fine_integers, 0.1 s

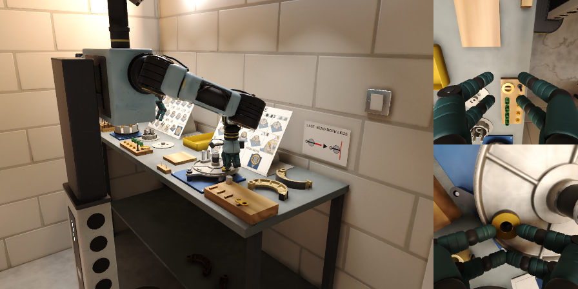R 432 -107 46, 0 0 -100, 43 90 0, 21, tips 19 -18 109, 19 19 109, -19 5 107, -19 -5 107. L 303 335 200, 0 0 -100, -100 -3 0, 32, tips 19 24 131, 19 -24 131, -19 -24 131, -19 23 131. Base. Camera -319 -1090 527, 55 79 -29, 82 -57 0
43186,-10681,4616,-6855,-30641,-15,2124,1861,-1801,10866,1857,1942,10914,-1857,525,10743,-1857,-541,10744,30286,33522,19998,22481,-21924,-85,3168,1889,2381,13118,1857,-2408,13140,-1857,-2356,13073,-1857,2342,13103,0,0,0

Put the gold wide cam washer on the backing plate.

43188,-10684,4621,-6854,-30640,-14,2027,1861,-1901,10866,1857,2042,10914,-1857,625,10743,-1857,-641,10744,30290,33518,19997,22486,-21931,-94,3173,1844,2435,13110,1857,-2398,13145,-1857,-2422,13081,-1857,2393,13105,-14,-23,-4
